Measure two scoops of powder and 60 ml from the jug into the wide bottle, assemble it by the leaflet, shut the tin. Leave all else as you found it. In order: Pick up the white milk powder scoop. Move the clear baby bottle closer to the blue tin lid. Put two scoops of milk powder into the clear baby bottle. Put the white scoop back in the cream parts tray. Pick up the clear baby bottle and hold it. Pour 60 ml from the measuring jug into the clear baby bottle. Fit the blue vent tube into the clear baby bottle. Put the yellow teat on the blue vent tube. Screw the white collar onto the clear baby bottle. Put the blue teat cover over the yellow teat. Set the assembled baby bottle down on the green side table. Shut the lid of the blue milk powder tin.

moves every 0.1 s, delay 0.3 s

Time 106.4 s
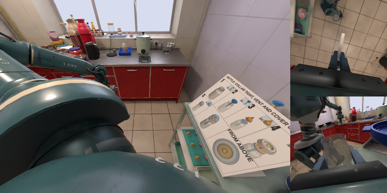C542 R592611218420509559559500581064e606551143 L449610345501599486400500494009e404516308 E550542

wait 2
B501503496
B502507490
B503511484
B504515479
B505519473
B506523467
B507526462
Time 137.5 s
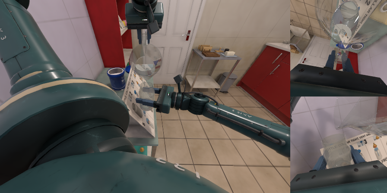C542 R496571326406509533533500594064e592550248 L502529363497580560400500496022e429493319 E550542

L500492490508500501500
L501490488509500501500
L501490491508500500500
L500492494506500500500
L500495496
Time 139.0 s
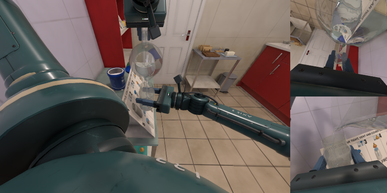C542 R496571326406509533533500594064e592550248 L502524359497570571400499496022e428489314 E550542

L500505506
L500501501498500500500
hold
hold
hold
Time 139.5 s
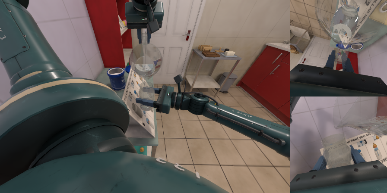C542 R496571326406509533533500594064e592550248 L502529363497580559400499496022e429493319 E550542

hold
hold
hold
hold
hold
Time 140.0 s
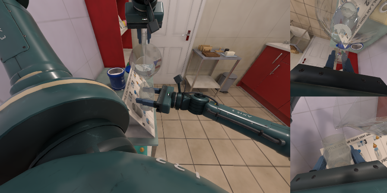C542 R496571326406509533533500594064e592550248 L502529363497580559400499496022e429493319 E550542

hold
hold
hold
hold
hold
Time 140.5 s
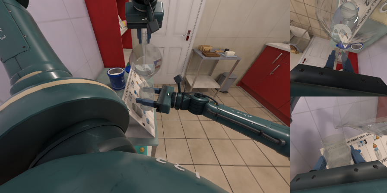C542 R496571326406509533533500594064e592550248 L502529363497580559400499496022e429493319 E550542

hold
hold
hold
hold
L500504506495500500500
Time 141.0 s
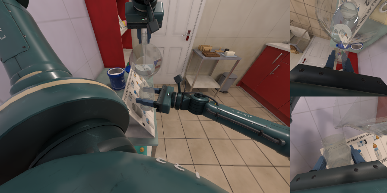C542 R496571326406509533533500594064e592550248 L502529363497580559400499496022e429493319 E550542

L500510512489500499500
L499516519484500499500
L498518522481500499500
L499519522480500499500
L499520521480500499500
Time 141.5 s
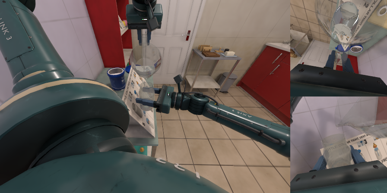C542 R496571326406509533533500594064e592550248 L502532366498586550400500496022e430494321 E550542

L499520520481500499500
L499521518480500498500
L499523515480500498500
L498523513481499499500
L496519512482494499500
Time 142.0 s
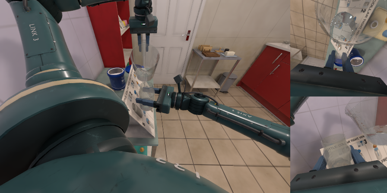C542 R496571326406509533533500594064e592550248 L501543378499599515400500496022e436499330 E550542

L495513512484489498500
L492503510489484498500
L490494508495480499500
L488489506498478499500
L486487506499477499500
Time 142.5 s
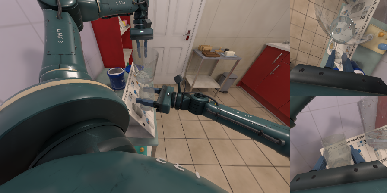C542 R496571326406509533533500594064e592550248 L500553384502599484401500488022e446504339 E550542

L484488507499477499500
L482489508500477500500
L480489508500478500500
L478490508500478499500
L476491508500478499500
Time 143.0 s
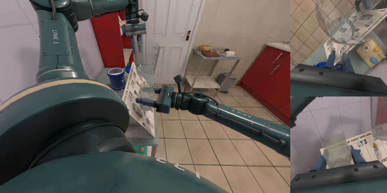C542 R496571326406509533533500594064e592550248 L493548389511598484414502450022e442505338 E550542

L476492508500478499500
L474493509499477498500
L473494510499477498500
L471495510500478498500
L471495510501478499500
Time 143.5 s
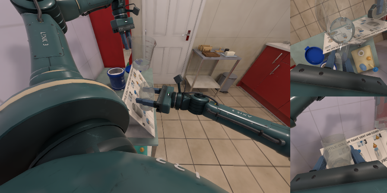C542 R496571326406509533533500594064e592550248 L480543394517598493445503416022e435506334 E550542

L470497510500478498500
L469498511500477498500
L468499511500477498500
L467500511501478498500
L467502510501478498500
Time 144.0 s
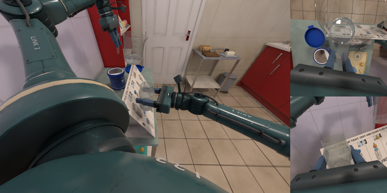C542 R496571326406509533533500594064e592550248 L464542400521598502485505401022e427508331 E550542

L466504510501478498500
L465506511501478498500
L465508511501478498500
L464511512501477498500
L464513511501478497500
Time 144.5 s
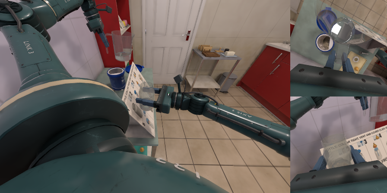C542 R496571326406509533533500594064e592550248 L446543406520597513527507404022e422512328 E550542

L464516511501478497500
L463519511501478497500
L464524510501478498500
L465528510502478498500
L468531509502479498500
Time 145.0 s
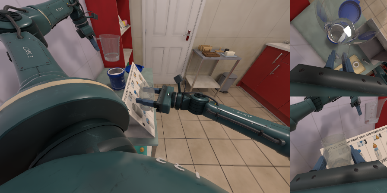C542 R496571326406509533533500594064e592550248 L428550411517596521561507421022e418516327 E550542

L470534508502480497500
L474537507501482497500
L477539506501483498500
L482542504502485498500
L485543503502486498500
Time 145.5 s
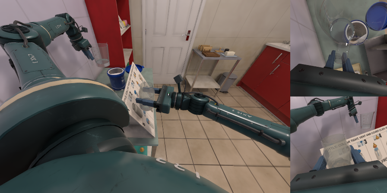C542 R496571326406509533533500594064e592550248 L408568417510595529589505454022e415523327 E550542

L488543502501487498500
L490544501501488499500
L490545501502489499500
L491544500502490499500
L493539501501491499500
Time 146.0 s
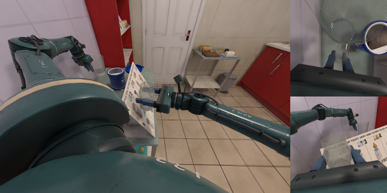C542 R496571326406509533533500594064e592550248 L399591419505595532598502480022e414530328 E550542

L495533501501493500500
L497525500501496500500
L498516499
L499510500
L500507501502500500500
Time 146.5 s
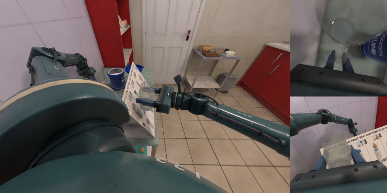C542 R496571326406509533533500594064e592550248 L396613419501594533600501496022e417538332 E550542

hold
L500501500501500500533
hold
hold
hold
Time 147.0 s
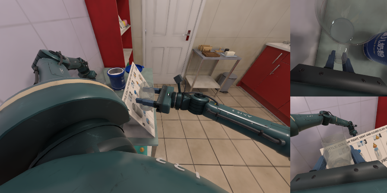C542 R496571326406509533533500594064e592550248 L395618419501594534600500497023e419541334 E550542

hold
hold
hold
hold
L500489496
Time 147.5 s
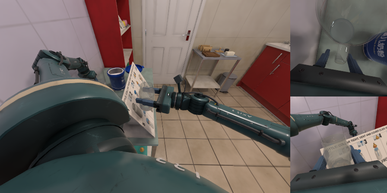C542 R496571326406509533533500594064e592550248 L395618419501594535600500497055e419541334 E550542

L500476491
L499463486e481473479
L501458484
L511459483500503500500
L524465484500506500500
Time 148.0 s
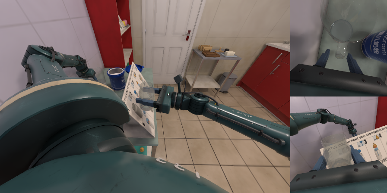C542 R496571326406509533533500594064e592550248 L395612417501594535600501497055e416536331 E550542

R500500500 L536473486500509499500
L544480488499511499500
L548483489499511499500
L547484489500509500500
L540486491500506500500
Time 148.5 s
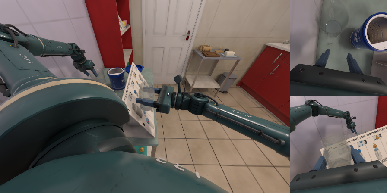C542 R496571326406509533533500594064e592550248 L407593409504594535599501487055e409520319 E550542

L531489493500504499500
L517494496
L505498499
hold
hold
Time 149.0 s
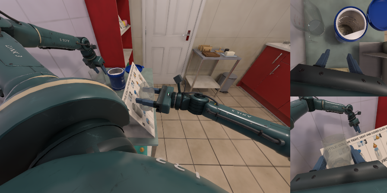C542 R496571326406509533533500594064e592550248 L427586404508594534597501475055e410512315 E550542

L500500500
B501497504
B502492510
B504486517
B506481523
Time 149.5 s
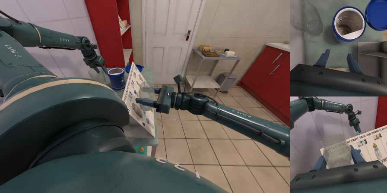C542 R496571326406509533533500594064e592550248 L428586404509594534597500475055e410512315 E550542

B507476528
B508472533
B510468538
B511466542
B511465544
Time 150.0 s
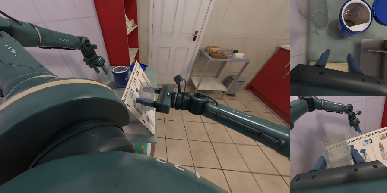C542 R496571326406509533533500594064e591550248 L428586404509594534597500475055e410512317 E550542

B511464545
B511463544
B511465542
B511467541
B510470537
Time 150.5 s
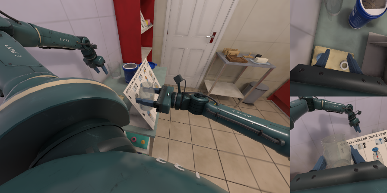C542 R496571326406509533533500594064e591550248 L428586404509594534597500475055e410512318 E550542

B508473533
B506477528
B505482521
B504488515
B502494508
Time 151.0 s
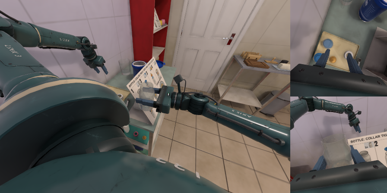C542 R496571326406509533533500594064e591550248 L428586404509594534597500475055e410512317 E550542

hold
hold
hold
hold
hold
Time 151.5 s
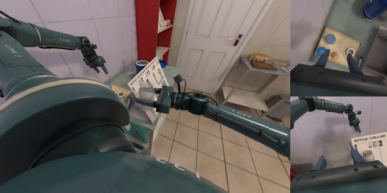C542 R496571326406509533533500594064e592550248 L428586404509594534597500475055e410512315 E550542

hold
R506508509500505500500 L490497497500510505487
R511517519500510500500 L480494494500520510500
R511522524500513500500 L477493493499530514500
R507521522500513500500 L480495493498536516500
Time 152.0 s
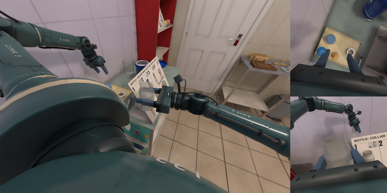C542 R496571326406509533533500594064e592550248 L428586404509594534597500475055e410512315 E550542

R503514514500509500500 L485498494496540516500
L487501495493541514500
L490507498491542512500
R500500500 L489513501491542510500
L488521504490542508500
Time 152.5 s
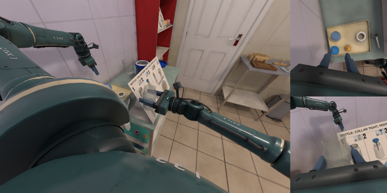C542 R500580336414509550551500586064e590559248 L417583400502597526560519423042e408513313 E550542

L487527506489541506500
L487529508490536503500
L488526508492527502500
L492515505496515501500
hold
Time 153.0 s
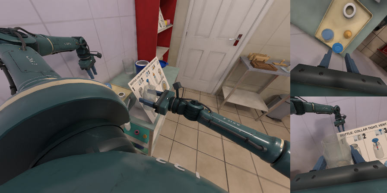C542 R500580336414509550551500586064e590559248 L411593402500600506488506401042e411524323 E550542

L500499500500501501500
hold
L500501500
hold
hold
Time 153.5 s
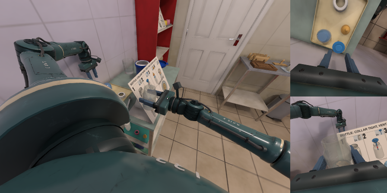C542 R500580336414509550551500586064e590559248 L408598404500600500470500405042e415532330 E550542

hold
hold
L500505500500500500496
L500510500
L500515500
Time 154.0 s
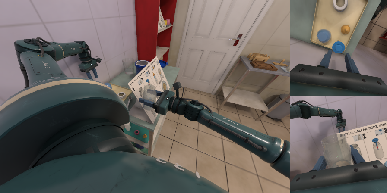C542 R500580336414509550551500586064e590559248 L408599404500600500469500405042e415532330 E550542

L500518500
L500519500
L500519500
L500516500
L500512500
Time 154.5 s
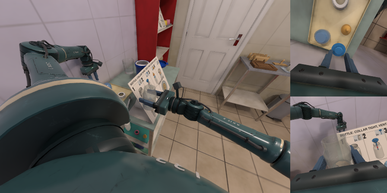C542 R500580336414509550551500586064e590559248 L408605404500600500469500405038e416533331 E550542

L500506500
hold
hold
L500503499500500500496
hold
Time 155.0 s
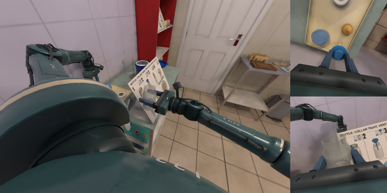C542 R500580336414509550551500586064e590559248 L408611404500600500470500405038e417536333 E550542

R500500500
L500503500500500500496
hold
L500503500499500499496
hold
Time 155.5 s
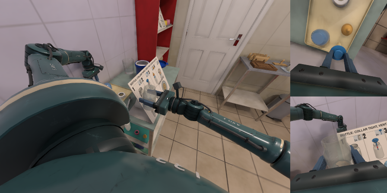C542 R500580336414509550551500586064e590559248 L408611404500600501470500405031e417535332 E550542

L501503501500500500496
hold
hold
L500503500500501500506
hold
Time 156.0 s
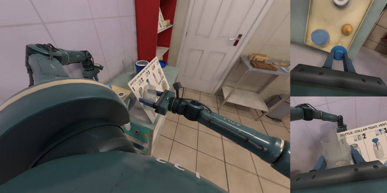C542 R500580336414509550551500586064e590559248 L408611404500600500470500405028e417535333 E550542

hold
L501494501500500500506
L501484501
L499471500
L500464500
